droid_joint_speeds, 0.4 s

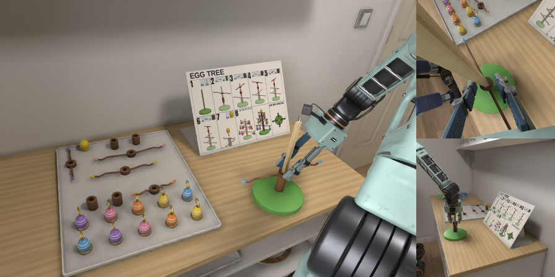R joints 67 47 23 95 12 58 -128, 412 -262 878, 15 51 -85, 95 -31 -1, 44. Torso joints 355. Base. Camera -60 279 1424, 72 -41 -57, -45 -89 7

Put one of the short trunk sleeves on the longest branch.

[0.10, -0.16, 0.00, -0.21, -0.02, 0.39, 0.01, 0.68, 0.000, 0.000, 0.000, 0.000]
